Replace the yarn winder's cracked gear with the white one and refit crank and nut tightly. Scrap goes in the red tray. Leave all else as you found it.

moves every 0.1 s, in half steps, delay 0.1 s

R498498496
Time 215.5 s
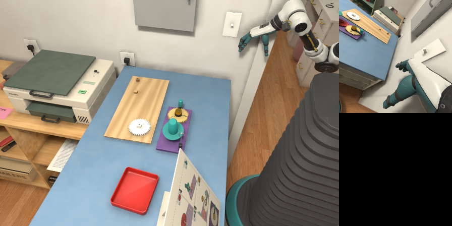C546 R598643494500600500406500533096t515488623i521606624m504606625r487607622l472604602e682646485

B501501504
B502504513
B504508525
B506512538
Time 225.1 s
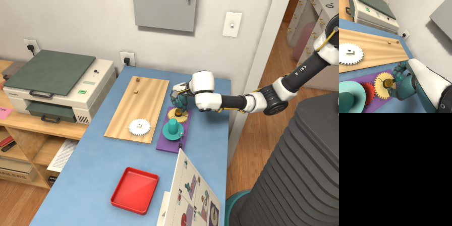C546 R513674434498600502447497585040t515519625i524574626m506574625r490541566l479539559e602654423

hold
hold
hold
R501514498t500502500i500499500
R503530500503502500500t501509498i499495499m500497499r500500499l500500499
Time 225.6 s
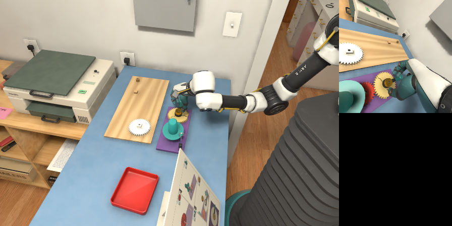C546 R514674434498600502447497585040t515519625i524574626m506574625r490541566l479539559e603654423

R503536500t500502500i500498500m500497501r500499500l500501500
R501528498t501509498i500495499m500496499r500500499l500500499
R501516498t500497501i500501501m501499501r500500501l500500501
Ri500501500
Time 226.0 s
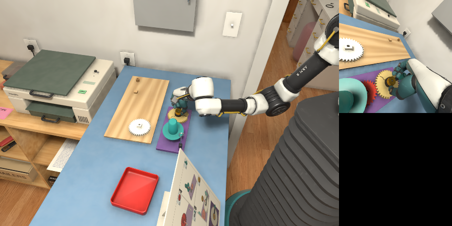C546 R514680434498600504448496585032t515525624i524571625m506571625r490540566l479539559e605654422

Rm500501501
hold
Rr500500499
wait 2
R500498497500498500500t500506500i500489500m500489500
R498498499497496500500t500504500i500496500m500497500
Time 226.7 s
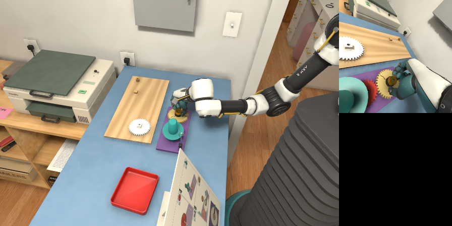C546 R514681434498600504448496585035t515522625i524571625m506571625r490540566l479539560e605654422

R498498499497496500500t500512498i499496499m500495498r500500499l500500499
R501498498500494500500t502521493i499493497m500493496r500500497l500500497
R502496497502492501500t503531487i498486495m500487494l501500497
R501494498502488501500t503531487i498485495m499487494r500500497
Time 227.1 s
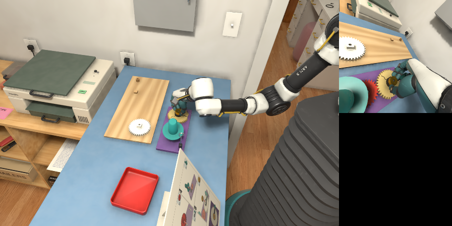C546 R514681434498600502445497584022t515529624i523567625m506566624r490540565l479539559e605654423

R500494500500482500500t503530487i498483494m499485494r500500497l501501497
R500494500500476500500
R500494500500472500500t503530487r500500497
R500494500499472502500i498483495r500500497l500500498
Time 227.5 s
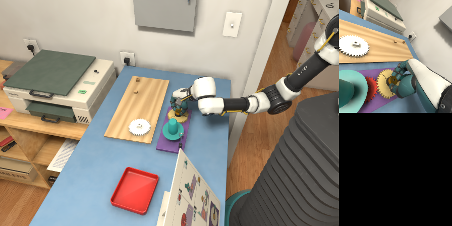C546 R514681434498600503436497577019t516531624i524566625m505564624r490540561l479540555e608655426

R501494498499470502500
R500494497500470500500t499531487m501488495r500501498l500500498
R500494497500470500500
R498494496500472500500t496530487r499501498l500501498
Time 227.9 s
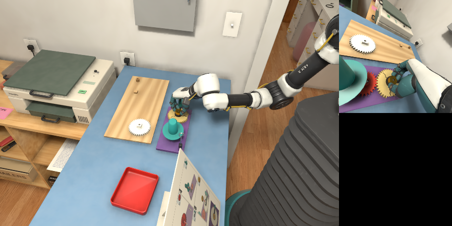C546 R514681434498600502422497563019t521531623i524567625m505562624r491540558l479540553e611654432

R498494496499470502500
R496494495499470502500t494530487i497482494r499501499
R496494495499470502500
R497494493499472502500t493530487r500502499l500501500
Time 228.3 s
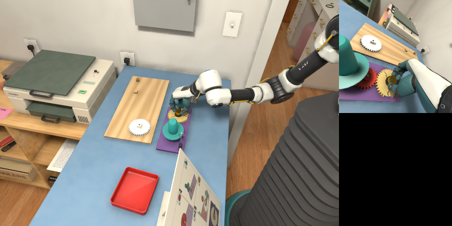C546 R514681435497600502412497547019t521531624i524567625m505562624r490541556l478541551e614653439

R499496494500480500500
hold
R500496497500498500500t498526489i498485495m500487494
Rt500520493i498489497m500490496
